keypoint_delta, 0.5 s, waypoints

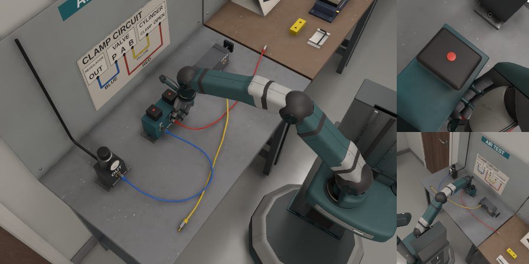R -96 1181 804, -47 78 -42, 46 62 63, 10, tips 14 34 124, 22 60 125, 5 59 126. Base. Camera 1238, -1 85 53, 100 1 0

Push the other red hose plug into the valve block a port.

R501500499491488488509512512t501491500i500509500m500511499 B500500500
